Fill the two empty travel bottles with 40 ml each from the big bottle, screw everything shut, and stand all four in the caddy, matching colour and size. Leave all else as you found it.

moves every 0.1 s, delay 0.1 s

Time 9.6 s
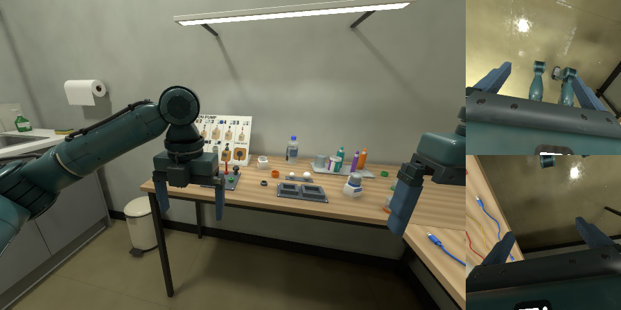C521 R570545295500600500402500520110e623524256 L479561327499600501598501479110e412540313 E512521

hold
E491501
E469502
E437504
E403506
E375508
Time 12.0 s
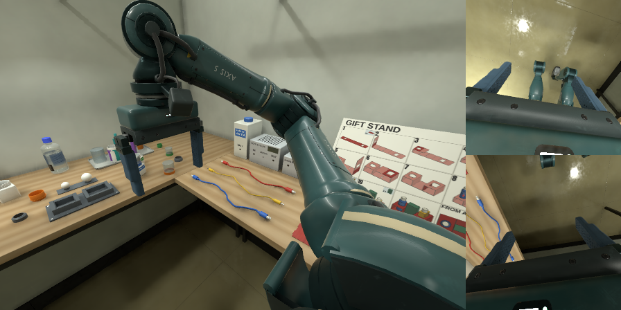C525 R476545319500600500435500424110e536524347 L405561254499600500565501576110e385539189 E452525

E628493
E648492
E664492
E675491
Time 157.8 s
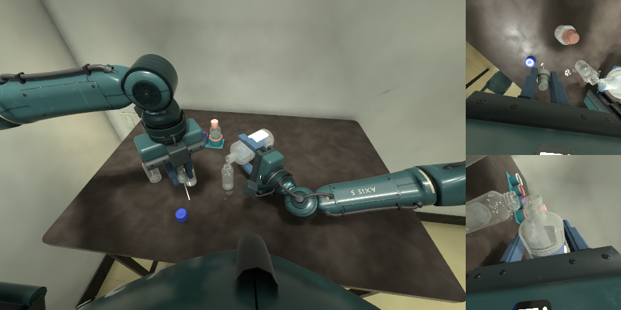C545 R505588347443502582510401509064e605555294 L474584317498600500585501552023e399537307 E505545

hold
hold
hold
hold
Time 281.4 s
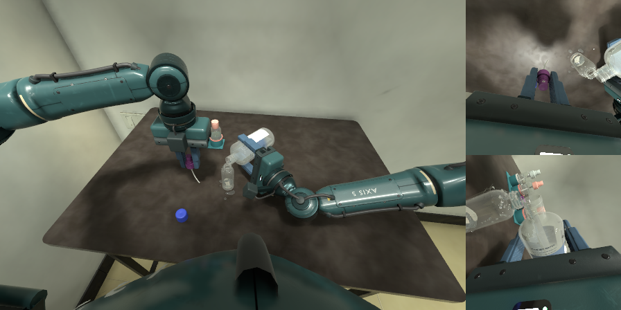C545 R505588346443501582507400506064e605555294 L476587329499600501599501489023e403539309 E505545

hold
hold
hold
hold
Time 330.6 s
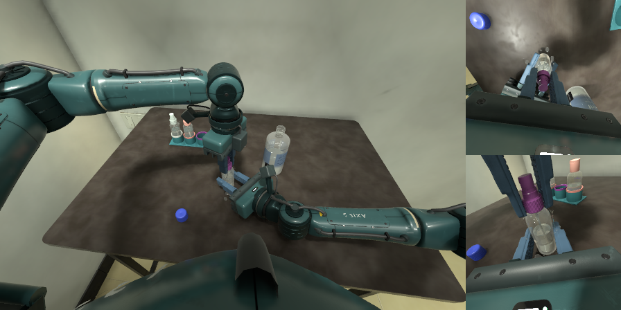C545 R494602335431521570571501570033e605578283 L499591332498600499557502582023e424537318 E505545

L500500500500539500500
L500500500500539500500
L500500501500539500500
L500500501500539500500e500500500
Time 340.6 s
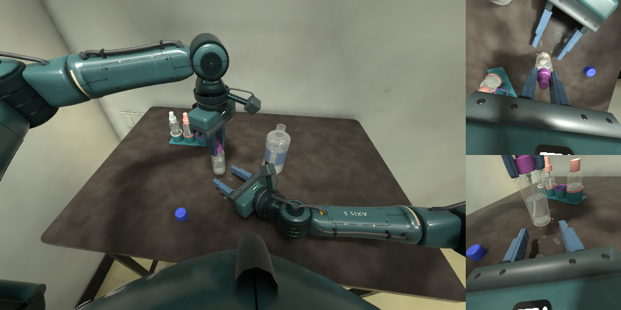C546 R492601330430521569570501571056e604577280 L487580334502600501451502413022e417533311 E505545

L482491520500482500500
L482492521500481501500
L482494524500481501500
L483497526500481500500e496495498
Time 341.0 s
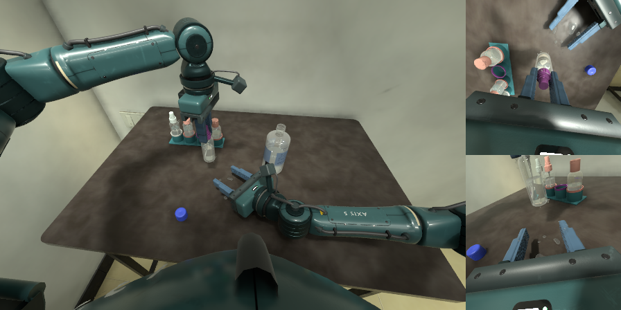C546 R492601330430521569570501571056e604577280 L480576341501600501476501403022e414531309 E505545

L484499527500481500500
L485499527501481500500
L489501526501482500500
L493502526500482500500
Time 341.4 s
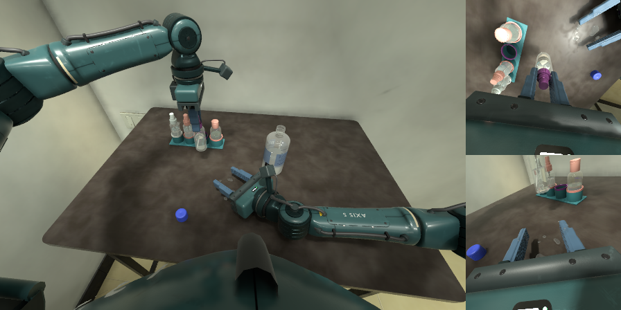C545 R494602335431521570571501570056e605578283 L475577357501600501502501400022e415532315 E505545

L496504526500483500500
L497505525500485500500
L499505523501489500500
L500505521501494500500
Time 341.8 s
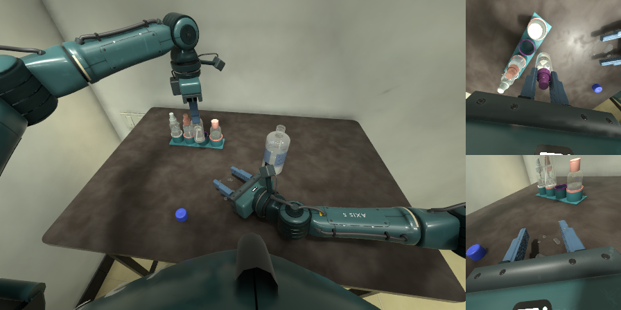C545 R494602335431521570571501570056e605578283 L473578368501600501526501403022e420533317 E505545

L500505518
L500505515
L500505513
L501504511
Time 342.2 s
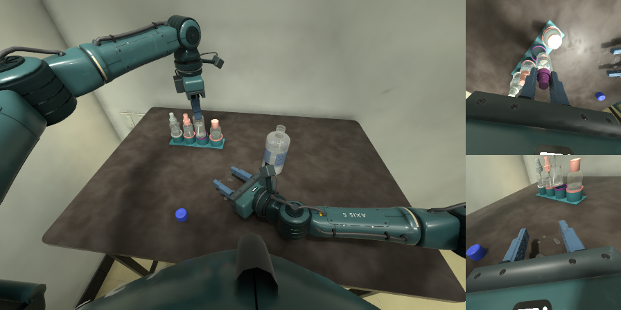C545 R494602335431521570571501570056e605578283 L473581375501600501531501405022e426534319 E505545

L501502507
hold
hold
hold
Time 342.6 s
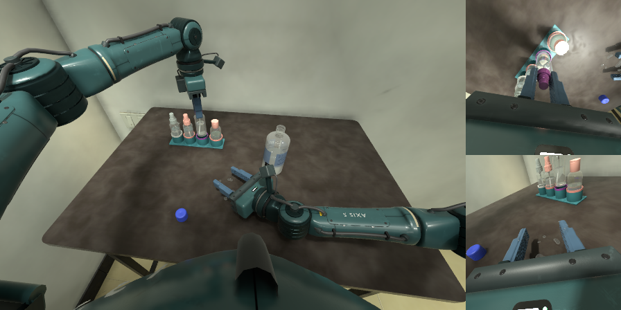C545 R494602335431521570571501570056e605578283 L473582378501600502531501405022e429534320 E505545

L500502500
L500504501
L500506501
L500506500
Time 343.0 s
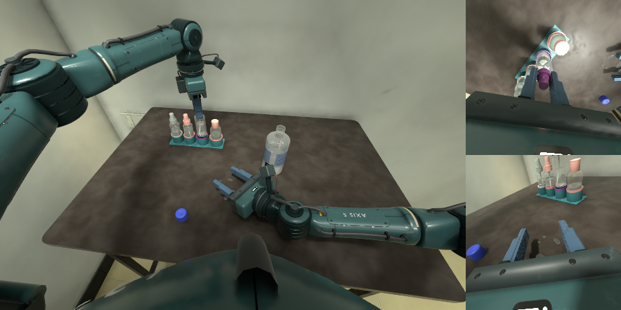C545 R494602335431521570571501570056e605578283 L473583379501600502531501405022e429535320 E505545

L500505499
L500504500
hold
L500501500
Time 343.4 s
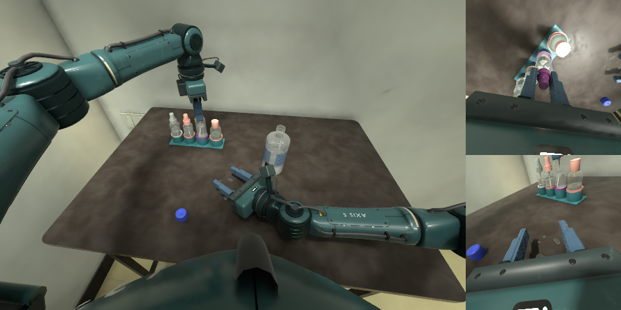C545 R494602335431521570571501570056e605578283 L473585379501600502531501405022e429536320 E505545

hold
L500500500
hold
hold
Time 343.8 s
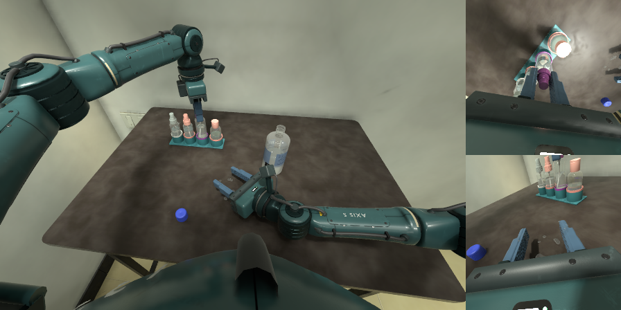C545 R494602335431521570571501570056e605578283 L473585379501600502531501405022e429536320 E505545

L500502500
L500504500
L500507500
L500508500e501499501
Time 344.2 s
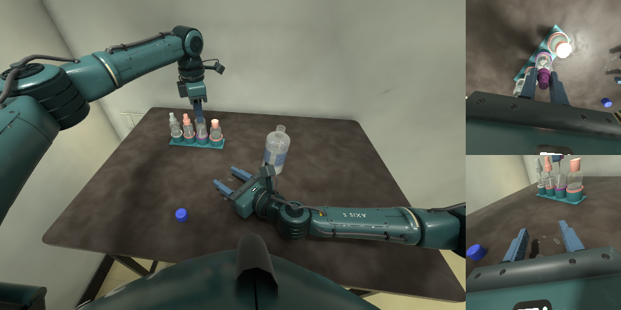C545 R494602335431521570571501570056e605578283 L473586379501600502531501405022e429537320 E505545

L500509501e500501500
L500508501e501502501
L500507500
L500506500
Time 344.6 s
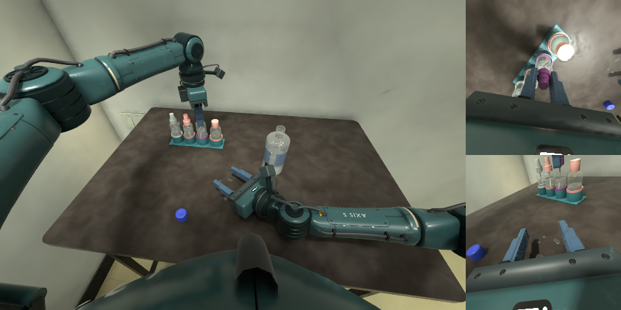C545 R494602335431521570571501570056e605578283 L473590379501600502531501405022e429537320 E505545

hold
hold
hold
hold
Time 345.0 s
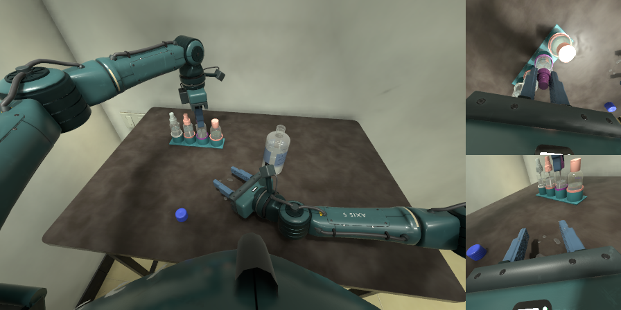C545 R494602335431521570571501570056e605578283 L473591379501600502531501405022e429538320 E505545

L500501500500500500516
hold
hold
hold
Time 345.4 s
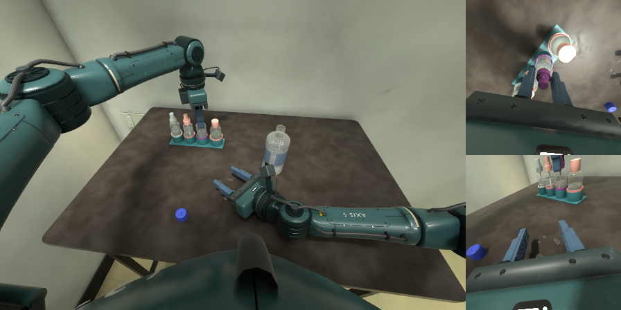C545 R494602335431521570571501570056e605578283 L473591379501600502531501405033e429538320 E505545

hold
hold
L500496500
L500491500
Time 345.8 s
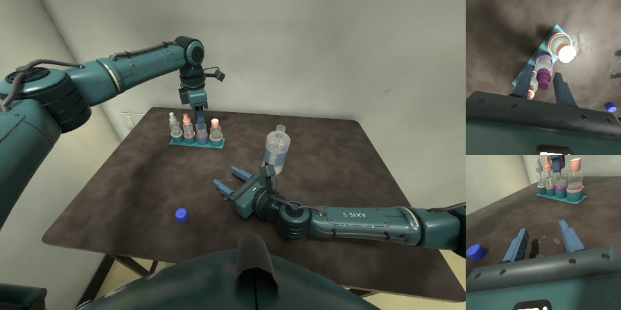C545 R494602335431521570571501570056e605578283 L473591379501600502531501405038e429538320 E505545

L500485501
R501499499500500500534 L500482501
R503498497499501500500 L500478500
R506497495 L500476499499499500506
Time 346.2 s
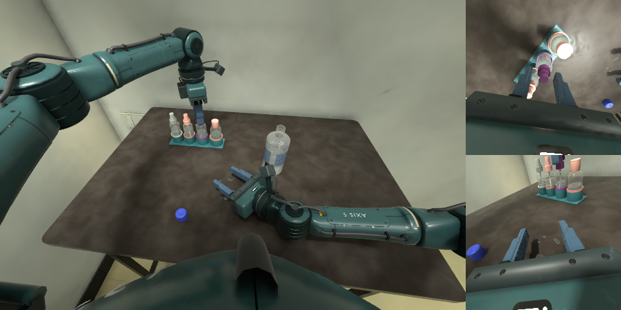C545 R494602335431521570571501570058e605578283 L473586379501600502531501405038e429536320 E505545

R508497494499502499500 L501479497500497500500
R509496493 L501484494500495500500
R510496492499502500500 L499489490500493500500
R512495491499503500500 L498491486500492500500
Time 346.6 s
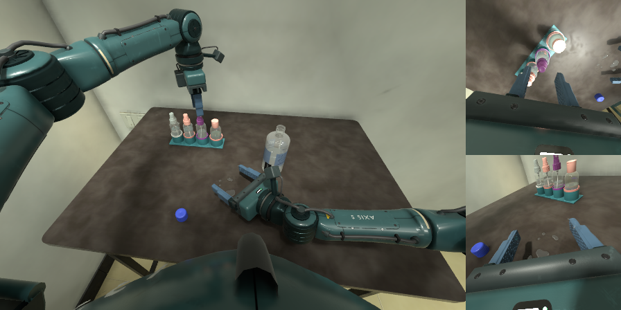C545 R497601332433522571573501568090e608576282 L474577378501600502535501406044e429532319 E505545

R514494491499503499500 L498493481500491500500
R516493491499503499500 L498494478500490500500
R518493492499503499500 L498495475499489500500e480495493
R519492493499504499500 L498496472499488500500
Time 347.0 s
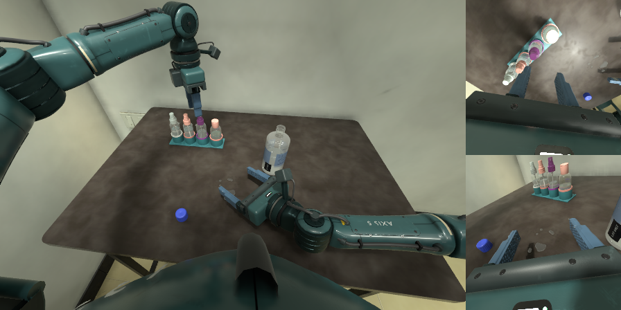C545 R503598328436524573576501565090e612574278 L473574370500600502547502412044e422531317 E505545

R521490494499504499500 L497498470500487500500
R523489495499504499500 L497500469500487500500
R524489497499504499500 L497500468499486500500
R524489498498504499500 L497500466499485500500
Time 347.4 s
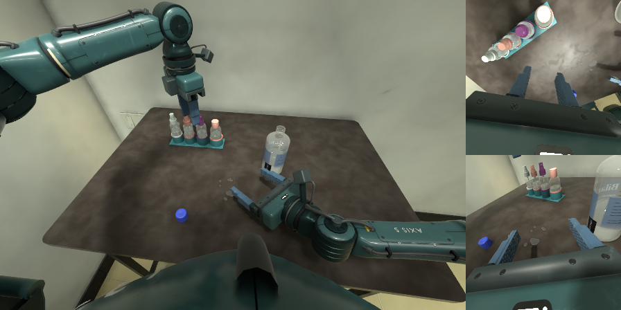C545 R512595326441526576579501561090e619570273 L472573358500600502562502422044e413530314 E505545

R523490499498503499500 L496501464499484500500
R523491500499503499500 L496503463499484500500e481498489
R523491501499504499500 L497505464499484500500
R523491502498504499500 L499506465500484500500
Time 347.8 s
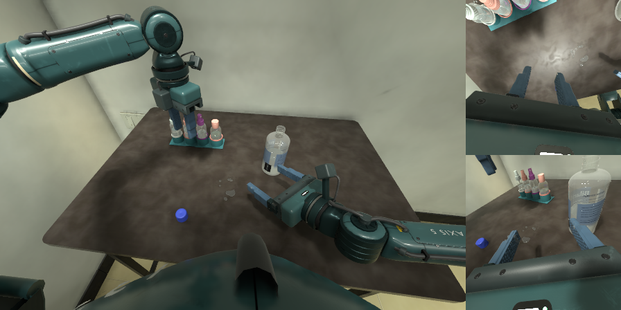C545 R522591325445528579582501557090e625564266 L471574343500600502578501437044e405530310 E505545

R523491504499504499500 L500509465499484500500
R522492505499504499500 L500511464499485500500
R520493507499503499500 L500512466499485500500
R518494508499503499500 L499511469500485500500
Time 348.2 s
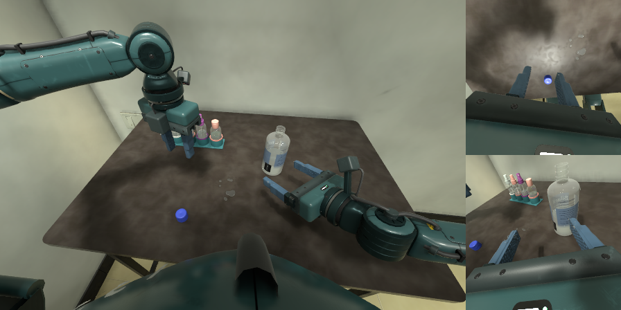C545 R531587326450531581585501552090e630557259 L471577328499600501590501457044e400531306 E505545

R516495511499503499500 L498513471500485500500
R512496512499503499500 L498517472499486500500
R507498514499503499500 L497520476499487500500e493505495
R502501514 L497521481500487500500e492504495
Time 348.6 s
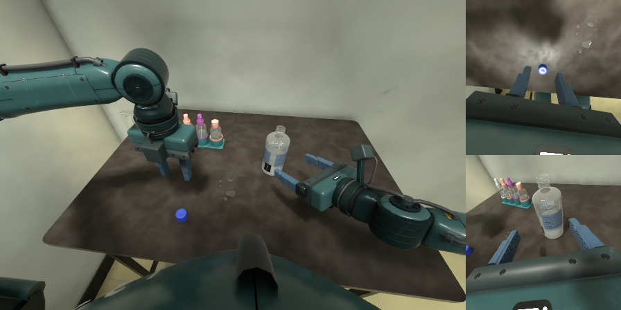C545 R538585331454533582587501549090e632554256 L471583316499600501597502477044e396533304 E505545

R499502512499502499500 L497521485500488499500
R498503508 L499521488500490500500
R499502505 L500520491500491500500
L501518494500492500500
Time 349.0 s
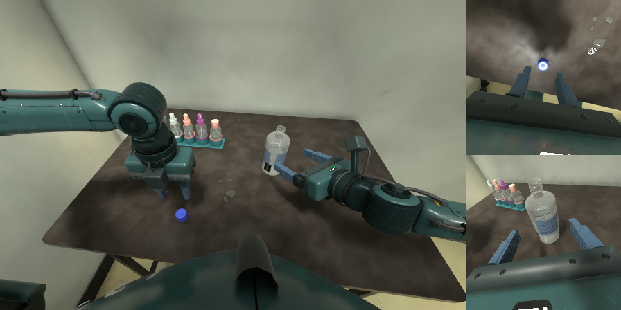C545 R538585336457534583589500546090e630554260 L470592309499600501600501494044e394536303 E505545

R500500500 L501516497499492500500
L501513498499494500500
L501508499500497500500
hold
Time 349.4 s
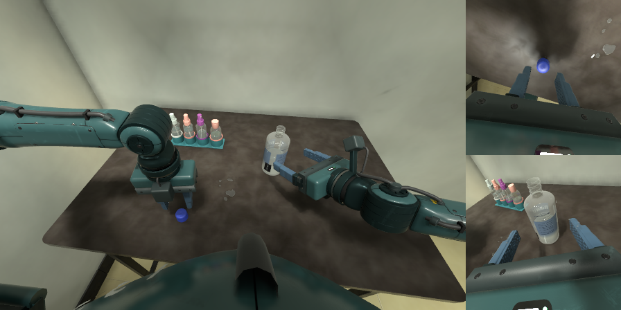C545 R538586336457534583589501546090e630554260 L470599308499600500600501505044e395540303 E505545

hold
hold
R496502506 L500504500
R493505512 L499509500
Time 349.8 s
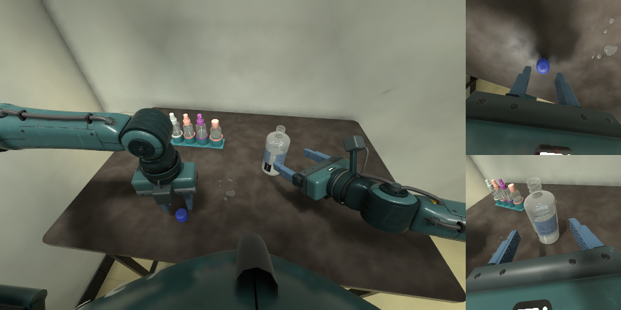C545 R538586336457534583589501546090e630554260 L470600307499600501600501505044e395540303 E505545

R489509519 L499515500
R487511523 L499518500
R486511525 L500519501
R487510524 L500519501
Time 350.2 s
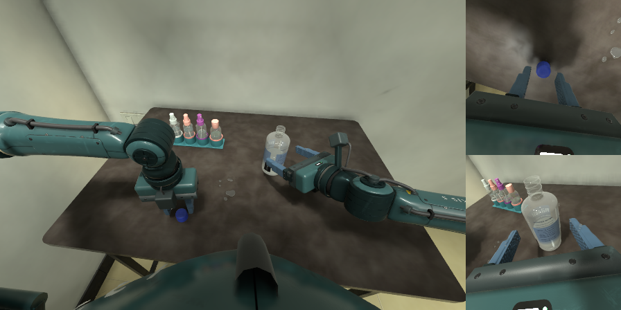C545 R534589343456534583589501546090e626557268 L470605307498600501600501505044e395543303 E505545

R490508521e487504519 L500515501
R492506517e490502515 L500511500
R496503510e494501508 L500506500
Re498501502
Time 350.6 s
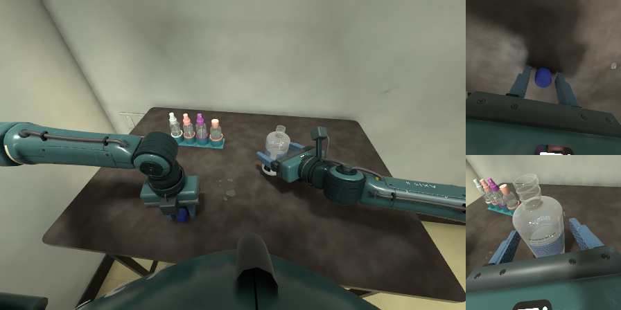C545 R529592352456534583589500546090e621559276 L470611308499600501600501505044e395546303 E505545

L500502500500499500500
hold
hold
R499500500500500500490 L500502499500500500494
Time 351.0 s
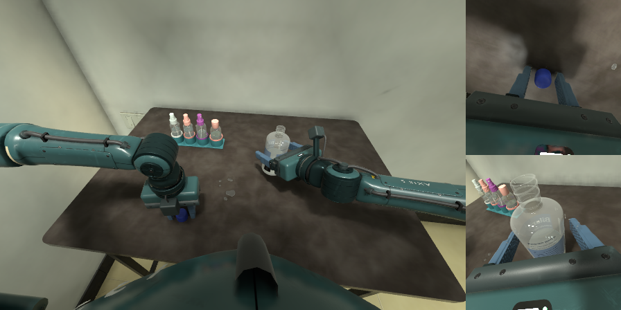C545 R529593353456534583589501546090e620560276 L470612308499600501600501506044e395546303 E505545

R499499500500500500460 L500502498500500500460
R499499500500500500460 L500502499500500500461
R500499500500500500460 L500502499
R500500500500500500460
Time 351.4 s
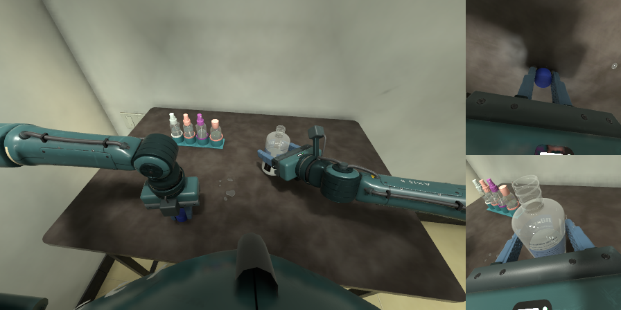C545 R529592353456534583589500546070e620560276 L470612308499600501600501506028e395546303 E505545

R500500500500500500490
R500500500500501500490
R500500500500501500490
hold
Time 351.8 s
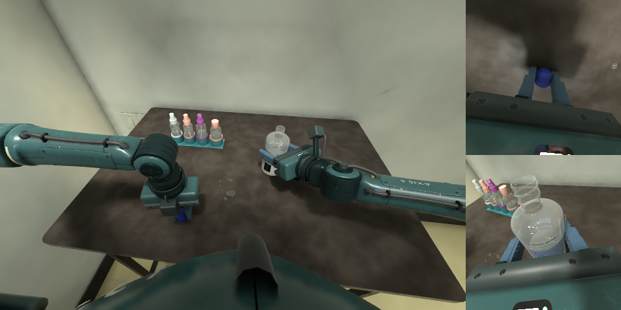C545 R529592353457534583589500546063e620560276 L470611307499600501600501506027e395546303 E505545

hold
hold
hold
L501496499
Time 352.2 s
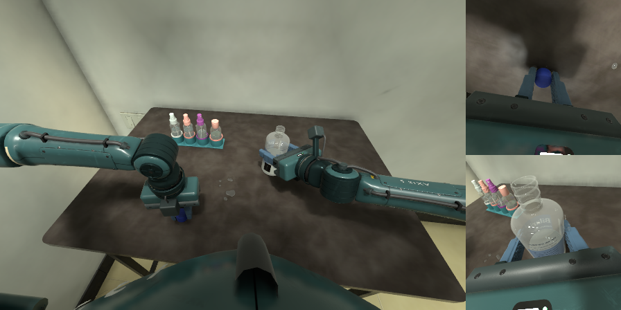C545 R529592353457534584589500545063e620560276 L470611307499600501600501506027e395546303 E505545

L502490499
L502484500500498500500
L502482501500495500500e502488502
L504480503500492500500
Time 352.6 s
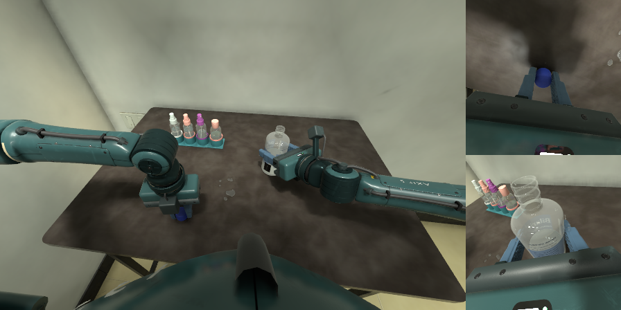C545 R529592353457534584589500545063e620560276 L471608307499600501600501507027e395545303 E505545

L505478503500491500500
L507476505500490500500
L509475506500489500500
L513475507500488500500
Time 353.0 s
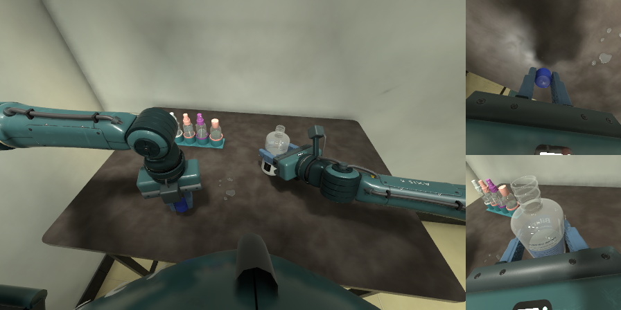C545 R529592353457534584589500545063e620560276 L473599309499600501598501519027e397539305 E505545

L514475508500487500500
L516475511500487500500
L517475514500486500500
L520474515500484500500
